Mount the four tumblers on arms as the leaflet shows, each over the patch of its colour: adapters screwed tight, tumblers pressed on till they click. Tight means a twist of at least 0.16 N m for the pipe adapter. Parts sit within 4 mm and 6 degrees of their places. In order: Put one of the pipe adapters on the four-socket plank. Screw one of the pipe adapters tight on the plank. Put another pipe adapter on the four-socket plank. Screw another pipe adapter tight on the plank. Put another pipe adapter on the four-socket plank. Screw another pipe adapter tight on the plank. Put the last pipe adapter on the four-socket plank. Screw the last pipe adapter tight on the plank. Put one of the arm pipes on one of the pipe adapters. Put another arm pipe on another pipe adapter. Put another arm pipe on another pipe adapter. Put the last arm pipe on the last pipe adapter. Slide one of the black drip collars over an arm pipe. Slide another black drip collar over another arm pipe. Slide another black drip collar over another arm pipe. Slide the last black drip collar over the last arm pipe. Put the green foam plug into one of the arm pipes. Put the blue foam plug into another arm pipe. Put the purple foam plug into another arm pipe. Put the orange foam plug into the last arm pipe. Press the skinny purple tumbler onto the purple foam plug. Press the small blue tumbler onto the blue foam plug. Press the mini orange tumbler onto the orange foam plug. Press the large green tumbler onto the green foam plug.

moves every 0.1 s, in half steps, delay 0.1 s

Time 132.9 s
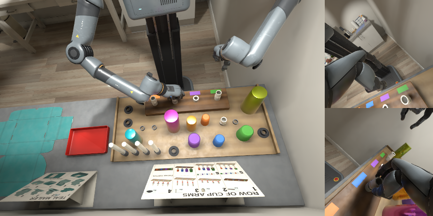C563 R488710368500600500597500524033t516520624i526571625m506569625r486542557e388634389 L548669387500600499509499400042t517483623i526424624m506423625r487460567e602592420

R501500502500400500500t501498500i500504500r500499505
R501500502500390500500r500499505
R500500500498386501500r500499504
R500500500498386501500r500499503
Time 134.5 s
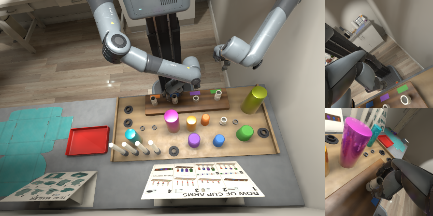C563 R488710368501600500408501461043t517517624i526577625m506576625r487540566e442611368 L548669387500600499509499400042t517483623i526424624m506423625r487460567e602592420

R500500500498388501500e500446485
R500500500500388500500
R499500498500388500500e487442486
R499500498500392500500
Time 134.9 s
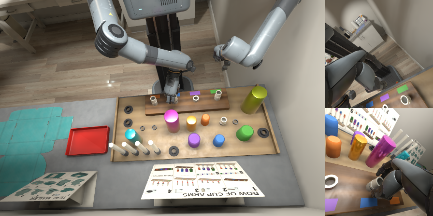C563 R488710367500600500469500405043t517517624i526577625m506576625r487540566e443599365 L548669387500600499509499400042t517483623i526424624m506423625r487460567e602593420

R500500500500406500500
R500498500500428500500e480466494
R501498502500458500500
hold
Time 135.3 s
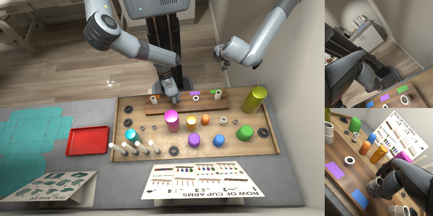C563 R488710368500600500531500405043t517517624i526577625m506576625r487540566e440589363 L548669387500600499509499400042t517483623i526424624m506423625r487460567e602592420

hold
hold
hold
R499498498t500504500i500495500m500497500
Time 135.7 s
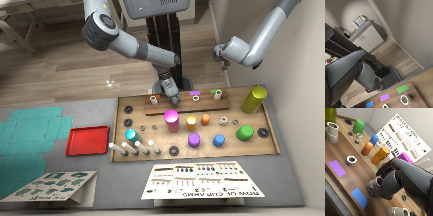C563 R488710368500600500534500406043t517517624i526577625m506576625r487540566e439588363 L548669387500600499509499400042t517483623i526424624m506423625r487460567e602592420

Rt500509500i499490500m500491500
R499500498t500512500i499486500m500487500
Rt500512500i499487500m500487500
Rt500499499i499492499m500494499
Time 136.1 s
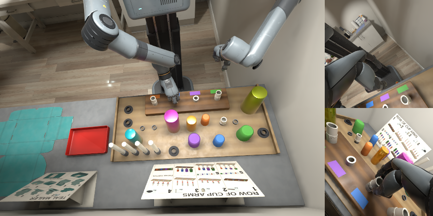C563 R488710368500600500533500406025t516524624i525566626m506566625r487540566e439588363 L548669387500600499509499400042t517483623i526424624m506423625r487460567e602592420

R499502498500504500500t501503499i500495499m500499500
R498502501500520500500t501510497i499493497m500498498r500500499
R499500503500540500500t502518496i499492497m500495497r500500497
R499502503500562500500i499491497
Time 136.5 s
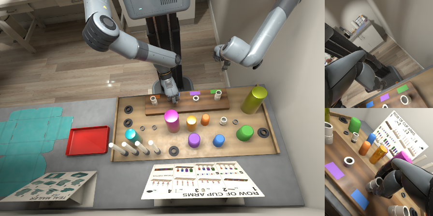C563 R488710367500600500523500403023t516524624i525564625m506562624r487540566e439589363 L548669387500600499509499400042t517483623i526424624m506423625r487460567e602592420

R498500501500580500500t502514498i499492498m500496499r500500497
R498500501500596500500t503514497i499491498r500500497
R500500500500606500500t503516496i499490497m500495498r500500497
R501500502500608500500t503517496i499489497m500494498r500500497
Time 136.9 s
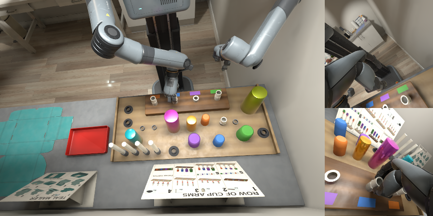C563 R488710367500600500461500408022t516525624i525564626m506562624r487540562e440599364 L548669387500600499509499400042t517483623i526424624m506423625r487460567e602592420

R501500502500608500500t503518495m500493497r500500497e497566519
R501500502500606500500
R501500502500608500500r500501498
R503500501499608498500
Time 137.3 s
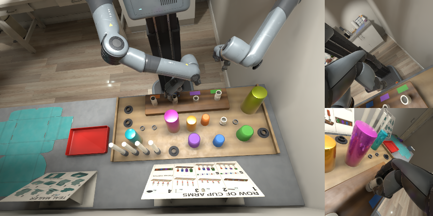C563 R487710368500600500407500464021t515526624i525564626m506562624r487540558e440613368 L548669387500600499509499400042t517483623i526424624m506423625r487460567e602592420

R503498501499608498500
R502498499502608499500t504516496i499488496r500501499
R502498499502606499500
R502498499499608498500
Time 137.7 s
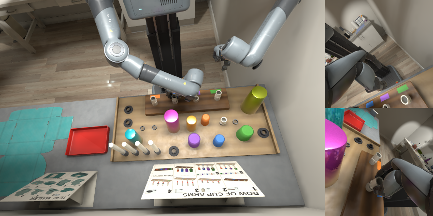C563 R487710368500600501410499544021t516526624i525565626m506563624r487542557e438622372 L548669387500600499509499400042t517483623i526424624m506423625r487460567e602592420

R502498499499608498500
R502498499500608500500
R501498497500608500500
R501498497499608498500e417534525
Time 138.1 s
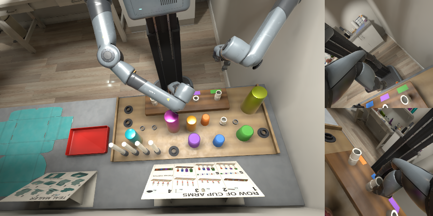C563 R488710368500600500470500595022t516526624i525565626m506562624r487542557e429629374 L548669387500600499509499400042t517483623i526424624m506423625r487460567e602592420

R501498497499608498500
R499498498500608500500
R499498498500608500500
R501498497500610500500
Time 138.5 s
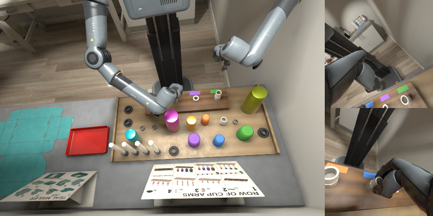C563 R488711368499600500548500588021t516526624i525565626m506562624r487542557e411635381 L548669387500600499509499400042t517483623i526424624m506423625r487460567e602592420

R499498498500610500500
R500498500499608498500e420514561
R500500500497604499500
R500498500498594501500
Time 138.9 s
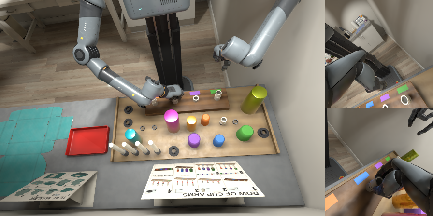C563 R488711368500600501597500526021t517526624i525565625m506562624r487542557e392639392 L548669387500600499509499400042t517483623i526424624m506423625r487460567e602592420

R500498500499574498500
R500500500499542498500
hold
R502498499
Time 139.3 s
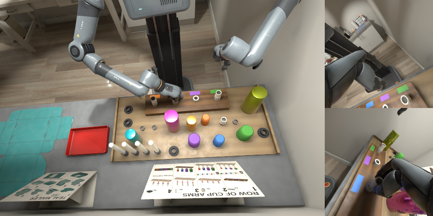C563 R488710368501600500598499481021t517526624i525565625m506562624r487542557e385640399 L548669387500600499509499400042t517483623i526424624m506423625r487460567e602592420

hold
hold
hold
R500498500500494500500t501509498i499494498m500497499
R500498500500488500500t500501500i500499500m500499500
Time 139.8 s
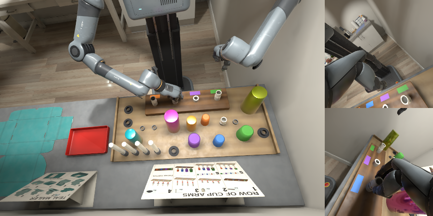C563 R488710367500600500598500482021t517525624i525564625m506562624r487542557e385640399 L548669387500600499509499400042t517483623i526424624m506423625r487460567e602592420

R500498500500480500500t500499500i500501500m500501500
R500500500500472500500t500499500i500501500m500502500
R501500502500460500500t500498500i500502500m500503500
R501500502500444500500t500498500i500502500m500503500
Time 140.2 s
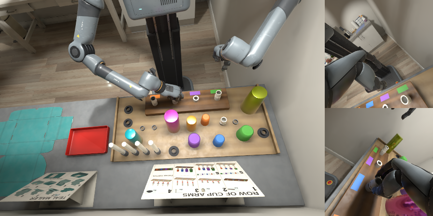C563 R488710367500600500600500496025t517523624i525567626m506563624r487542557e386639397 L548669387500600499509499400042t517483623i526424624m506423625r487460567e602592420

R500500500500426500500t500493499i501509499m500510500r500499504
R500500500500412500500i501509499m500511500r500498506
R500498500499400498500t500497500r500498506
R501500502500392500500r500500506
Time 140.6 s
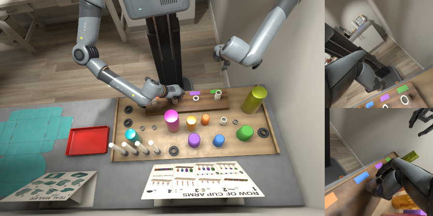C563 R488710368500600500589500546039t517518623i526574625m506572624r487541560e394638390 L548669387500600499509499400042t517483623i526424624m506423625r487460567e602592420

R501500502500388500500r500500504
R501500502498390501500
R498500501498390501500r500500501
R498500501498390501500
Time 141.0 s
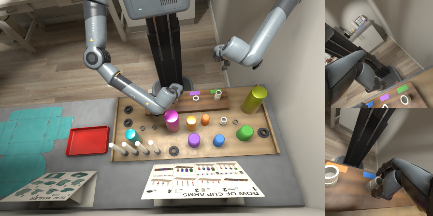C563 R488710368501600500528500596043t517517624i526577625m506576624r487540566e412634379 L548669387500600499509499400042t517483623i526424624m506423625r487460567e602592420

R498500501499388503500
R498500501497388503500
R498500501496390502500i500499500
R497502499498388501500
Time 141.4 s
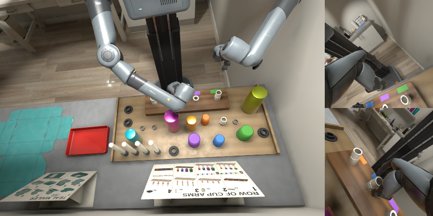C563 R488710368501600501449500586043t517517624i526577625m506576624r487540566e431627373 L548669387500600499509499400042t517483623i526424624m506423625r487460567e602592420

R497502499498388501500
R497500499498390501500e526470489
R498500501498390501500
R498500501498390501500
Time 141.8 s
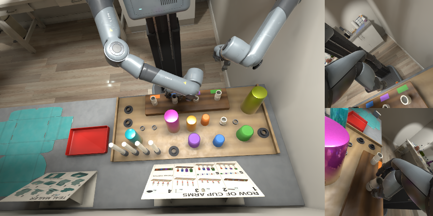C563 R488710368501600501402501521042t517517624i526576625m506576624r487540566e439620371 L548669387500600499509499400042t517483623i526424624m506423625r487460567e602592420

R497500499498390501500
R499500498498390501500
R499500498500390500500
R500500500500392500500
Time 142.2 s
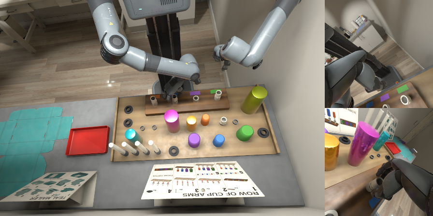C563 R488710367500600500419500442042t517517624i526576625m506576624r487540566e440610367 L548669387500600499509499400042t517483623i526424624m506423625r487460567e602592420

R500500500500392500500
R500500500500394500500
R499500498500410500500
R500500500500428500500
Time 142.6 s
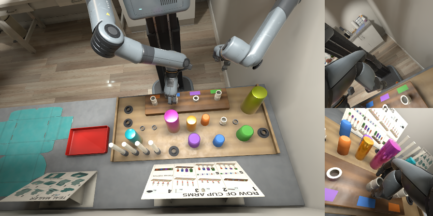C563 R488710367500600500487500401042t517517624i526576625m506576624r487540566e440596363 L548669387500600499509499400042t517483623i526424624m506423625r487460567e602592420

R500500500500460500500
R498498501500486500500
hold
R500500500
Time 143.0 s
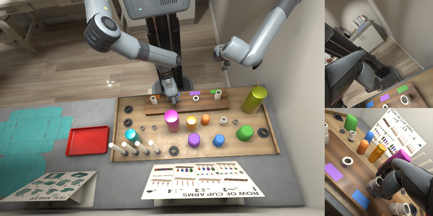C563 R488710368500600500522500402042t517517624i526576625m506576624r487540566e440590363 L548669387500600499509499400042t517483623i526424624m506423625r487460567e602592420

Rt500503500i500497500m500498500
R500500500499502498500t500509500i499492500m500492500
R500498500t500512500i499488500m500488500
R500500500t500512500i499488500m500488500
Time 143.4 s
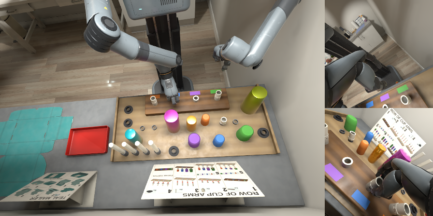C563 R488710368501600500521500402032t517523624i526570625m506571624r487540566e439590363 L548669387500600499509499400042t517483623i526424624m506423625r487460567e602592420

Rt500501500i500500499m500501500
Rt500506498i500500499m500502499r500500499
R499502498500504500500t501512496i500497498m500499498r500500497
R499502498500520500500t501515495i500494498m500495498
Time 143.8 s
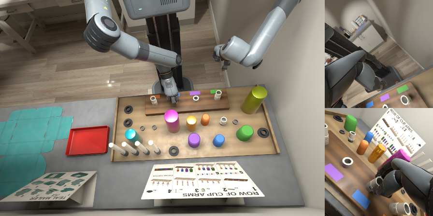C563 R488710368501600500521500402025t517525624i525567624m506567624r487540566e439590363 L548669387500600499509499400042t517483623i526424624m506423625r487460567e602592420

R501500497500540500500r500500497
R501500497500564500500t502515496i499492498m500495499r500500497
R499500498500582500500r500500497
R499498498500596500500r500500497
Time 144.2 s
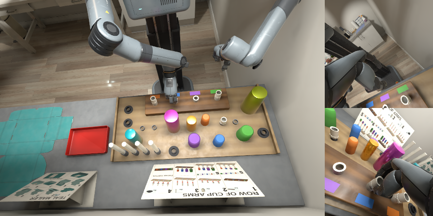C563 R488711368501600500485500401022t515527623i525566624m506564623r487540562e440595363 L548669387500600499509499400042t517483623i526424624m506423625r487460567e602592420

R499498498500606500500r500500497e500566515
R500498500500610500500
R500498500500610500500
R500498500502610499500t504515496r500501499
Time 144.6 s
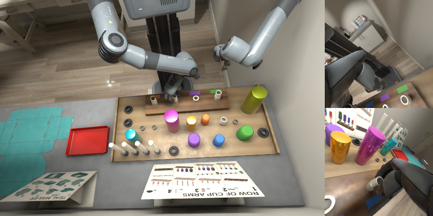C563 R488711368501600499420500440022t515527623i525566624m506564624r487540558e440609366 L548669387500600499509499400042t517483623i526424624m506423625r487460567e602592420

R500498500502610499500
R500498500500610500500
R500498500500608500500r500501499
R500498500502608499500
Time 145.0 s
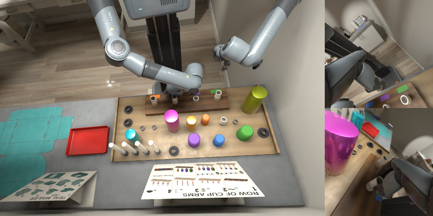C563 R488711368500600499401500517022t516527623i525566624m506564624r487541558e440619371 L548669387500600499509499400042t517483623i526424624m506423625r487460567e602592420

R500498500501610497500
R500498500499610498500e452536514
R500496500500608500500
R500496500502608499500
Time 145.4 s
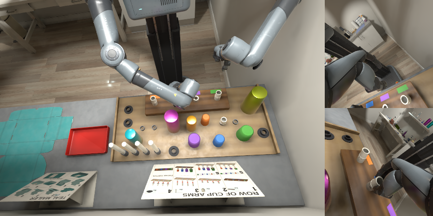C563 R488711368500600499445501583022t516527623i525566624m506564624r487542557e433627374 L548669387500600499509499400042t517483623i526424624m506423625r487460567e602592420

R500496500501608497500
R500496500501610497500
R502496499499610498500
R502496499499608498500
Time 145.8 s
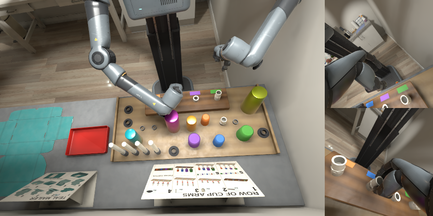C563 R488711368500600500522500598022t516527623i525566624m506564624r487542557e417633378 L548669387500600499509499400042t517483623i526424624m506423625r487460567e602592420

R502498499499610498500
R502498499501608497500e413524560
R502498499501608497500
R502498499500608500500
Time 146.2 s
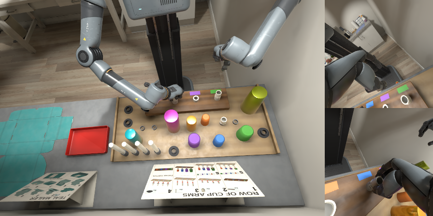C563 R488711368500600500586500551022t517527623i525566624m506564624r487542557e398638388 L548669387500600499509499400042t517483623i526424624m506423625r487460567e602592420

R503498501500602500500e447512558
R503498501501592497500e467528569
R503498501501574497500e486536569
R502498499500546500500
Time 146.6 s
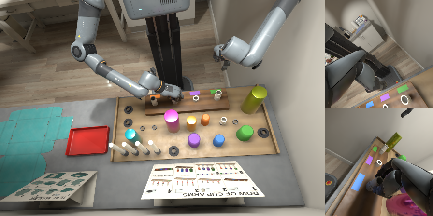C563 R487711368501600500598499482022t517527623i525566624m506564624r487542557e386642401 L548669387500600499509499400042t517483623i526424624m506423625r487460567e602592420

R504498498500518500500
hold
hold
R500500500500500500500
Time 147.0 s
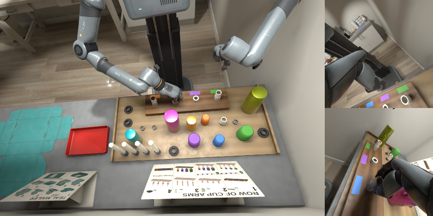C563 R487711367501600500595499469022t517526623i525566624m506563623r487542557e385645407 L548669387500600499509499400042t517483623i526424624m506423625r487460567e602592420

hold
hold
Rt503515497i499492498m500496498r500501500
R500500500
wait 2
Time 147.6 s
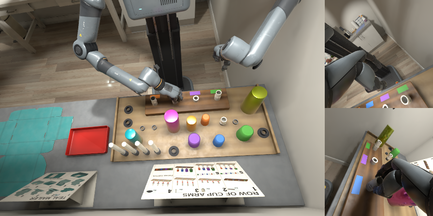C563 R487711368501600500595499469022t517527623i525566624m506563623r486543557e385645407 L548669387500600499509499400042t517483623i526424624m506423625r487460567e602592420

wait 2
R502500499500494500500t501507499i500496499m500498499
R504498498500488500500t500500499i500499500m500499500
R504498500500480500500t500499500i500501500m500501500
R503500501500472500500t500499500i500502500m500502500
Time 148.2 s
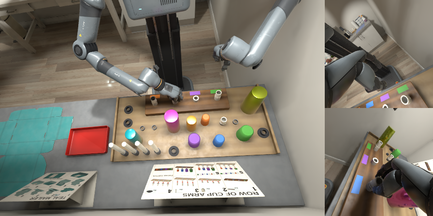C563 R487711367501600500596499473023t517525624i525566624m506563623r486543557e385644406 L548669387500600499509499400042t517483623i526424624m506423625r487460567e602592420

R502500499500458500500t500499500i500503500m500503500
R500500500500444500500t500499500i500503500m500504500
R500498500500428500500t499493500i501508500m500509501r500499504
R500500500500412500500i501506500m500509501r500499505
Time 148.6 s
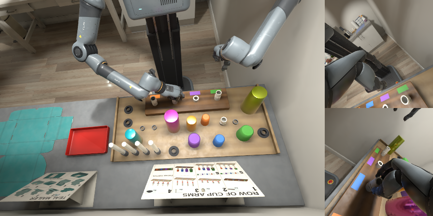C563 R488711368500600500600500503029t517523624i526569624m506566623r486543557e388642400 L548669387500600499509499400042t517483623i526424624m506423625r487460567e602592420

R500500500500402500500t500496500r500499505
R501500502500396500500r500499505
R501498502500394500500i500501500m500501500r500499504
R501498502498394501500r500499503
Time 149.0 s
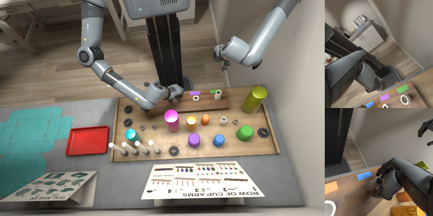C563 R488711368501600500574500567042t517517624i526575624m506575624r487541563e400639388 L548669387500600499509499400042t517483623i526424624m506423625r487460567e602592420

R499500503498394501500r500499502
R498502501498392501500
R498500501499392503500
R498500501499392503500
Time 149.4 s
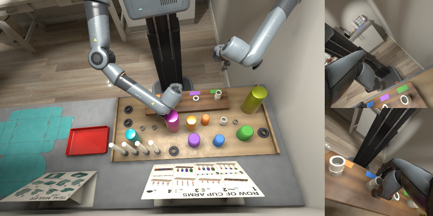C563 R488711368502600500505500600042t517517624i526576624m506576624r487540566e418634378 L548669387500600499509499400042t517483623i526424624m506423625r487460567e602592420

R498500501497394503500
R498500501496394502500
R496502502498392501500
R496502502499394503500
